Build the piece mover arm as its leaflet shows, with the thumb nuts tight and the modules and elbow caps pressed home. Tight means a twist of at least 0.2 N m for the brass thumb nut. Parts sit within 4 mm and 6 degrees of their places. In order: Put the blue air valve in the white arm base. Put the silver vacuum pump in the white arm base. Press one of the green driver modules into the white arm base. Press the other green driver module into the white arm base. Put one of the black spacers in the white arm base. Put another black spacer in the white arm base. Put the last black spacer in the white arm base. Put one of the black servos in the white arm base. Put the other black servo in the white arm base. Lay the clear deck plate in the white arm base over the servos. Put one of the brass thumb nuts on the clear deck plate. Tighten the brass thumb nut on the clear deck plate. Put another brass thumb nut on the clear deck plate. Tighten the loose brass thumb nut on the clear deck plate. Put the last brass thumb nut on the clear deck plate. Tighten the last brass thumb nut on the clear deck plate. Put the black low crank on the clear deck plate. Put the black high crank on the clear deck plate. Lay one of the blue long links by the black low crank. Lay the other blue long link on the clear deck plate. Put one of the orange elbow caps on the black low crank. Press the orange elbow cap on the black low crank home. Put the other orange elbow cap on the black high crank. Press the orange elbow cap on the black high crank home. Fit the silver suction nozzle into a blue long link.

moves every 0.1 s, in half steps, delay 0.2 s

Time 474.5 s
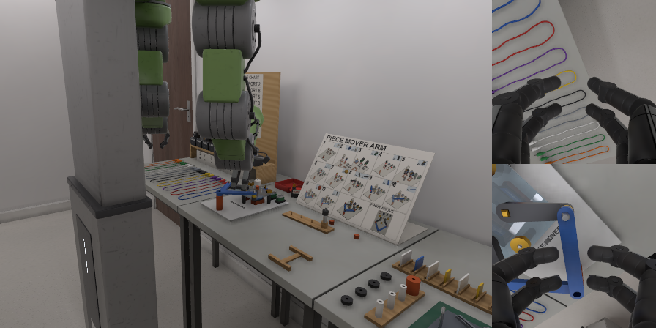C514 R498595532487599503484500401028t518478631i518522630m482522630r482478630e495545455 L408570596500600500402500479030t518523647i518477647m482477646r482523647e425535525

R620510468509600514500
R618512467512602511500
R617510466514602508500
R617510466515602507500
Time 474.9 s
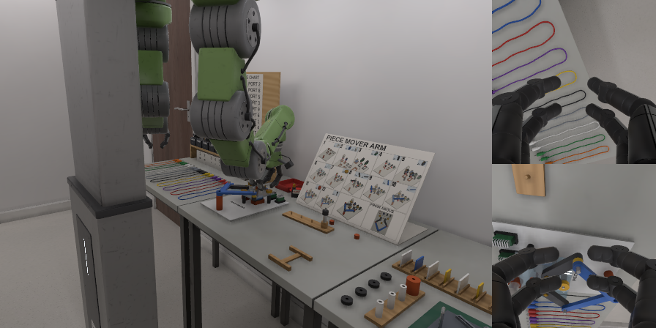C514 R521594527483597517428500431028t518478631i518522630m482522630r482478630e500548448 L408570595500600500402500479030t518523647i518477647m482477646r482523647e425535525

R617510466518602503500
R615510467516600499500
R614510469516600495500
R613510471516602492500
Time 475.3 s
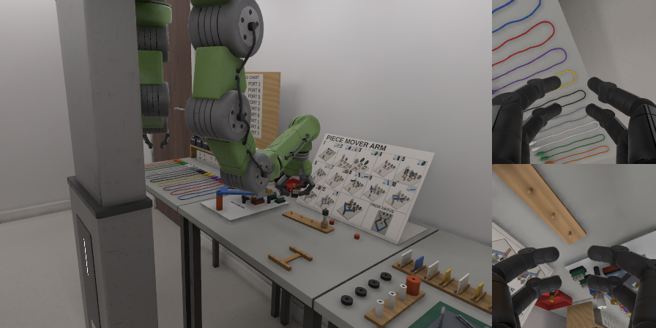C514 R545596521498594535400499496028t518478631i518522630m482522630r482478630e502553439 L408570595500600500402500479030t518523647i518477647m482477646r482523647e425535525

R606510473514596491500
R598508477513586490500
R575506481510566490500
R550502488506546492500
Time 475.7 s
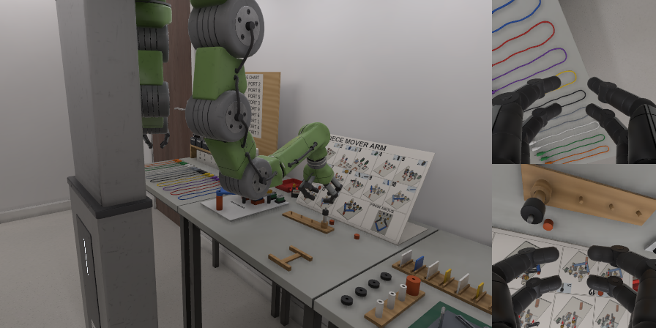C514 R569598515527589536421499561028t518478631i518522630m482522630r482478630e501555436 L408570595500600500402500479030t518523647i518477647m482477646r482523647e425535525

R525500494502524494500
hold
hold
hold
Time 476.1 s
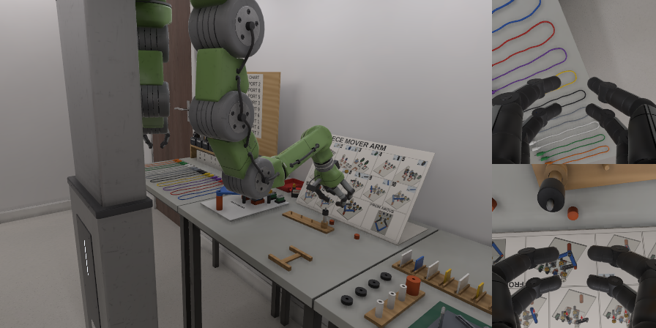C514 R579599513540587530441499581028t518478631i518522630m482522630r482478630e503556437 L408570595500600500402500479030t518523647i518477647m482477646r482523647e425535525

Rm500500501r500500501
Rt500494506i500506506m500506506r500494506
Rt500479515i500522515m500522515r500478515
Rt500464516i500540516m500540516r500460516
Rt500458510i500544510m500544510r500456510
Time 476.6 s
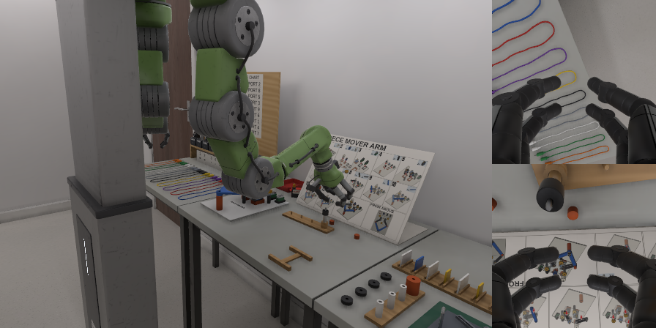C514 R578598513540586530441500581030t518477632i518523632m482523632r482477632e503556437 L408570595500600500402500479030t518523647i518477647m482477646r482523647e425535525

Ri500531502
Rt501483499i500516499m500516499r500485499
Ri500505499m500505499
Rt500497499
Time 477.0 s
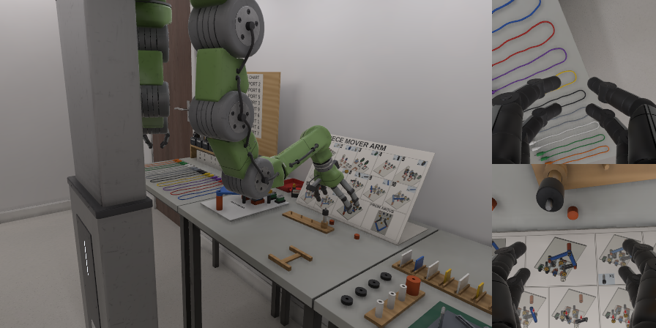C514 R578598513540586530441500581121t518432648i518569648m482569648r482430648e503556437 L408570595500600500402500479030t518523647i518477647m482477646r482523647e425535525

R500502497t500503500i500497500m500497500r500503500
R500514497t500509500i500492500m500492500r500508500
R500528497500502500500t500512500i500489500m500488500r500511500
R500534497t500510499i500489499m500489499r500510499
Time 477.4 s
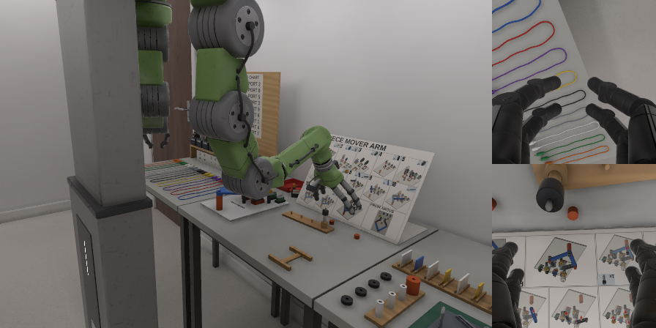C514 R579599513540586530441500581126t518428647i518572647m482572647r482428647e503556437 L408570595500600500402500479030t518523647i518477647m482477646r482523647e425535525

R500532497500500500500t500507499i500490499m500489499r500509499
R500522497t500505499i500489499m500489499r500510499
Rt500505500i500488500m500488500r500511500
Rt500506500i500487500m500487500r500512500
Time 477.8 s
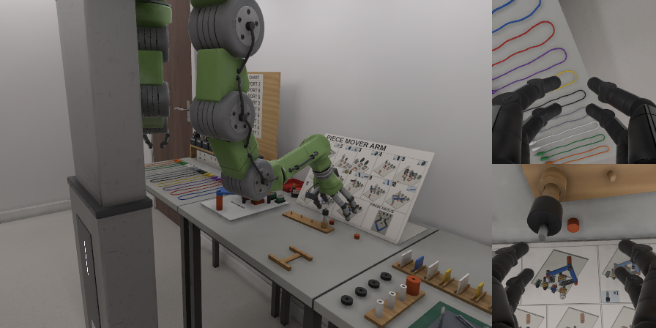C514 R579606513540587529441500581101t519441647i518558646m482557646r482441647e502556437 L408570595500600500402500479030t518523647i518477647m482477646r482523647e425535525

Rt500507500i500487500m500487500r500512500
Rt500508500i500487500m500487500r500512500
Rt500508500i500488500m500488500r500512500
Rt500509500i500488500m500488500r500512500
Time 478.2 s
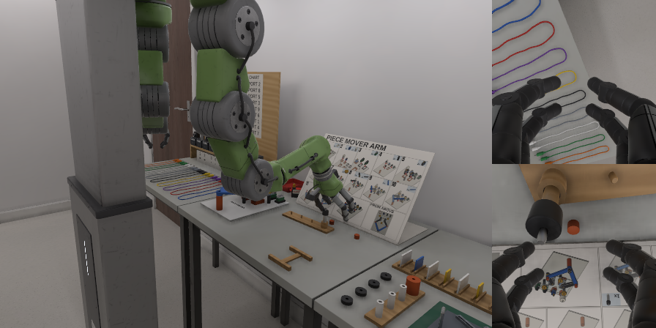C514 R579606513541587529441500581078t518448647i518543646m482542646r482455647e502556437 L408570595500600500402500479030t518523647i518477647m482477646r482523647e425535525

Rt500509500i500488500m500488500r500512500
Rt500509500i500488500m500488500r500512500
Rt500512500i500494500m500496500r500511500
Rt500512500i500496500m500496500r500505500
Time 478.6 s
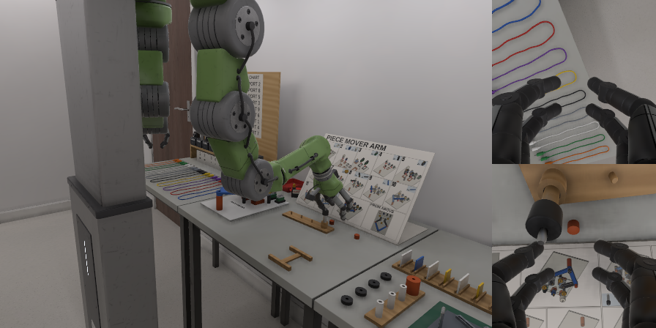C514 R579606513541587529441500581054t518459647i518529646m482529646r482469647e502556437 L408570595500600500402500479030t518523647i518477647m482477646r482523647e425535525

Rt500512500i500497500m500497500r500505500
Rt500502500i500498500m500498500r500502500
Rt500503499i500492498m500492498r500509498
Rt500503500i500499500m500499500r500501500
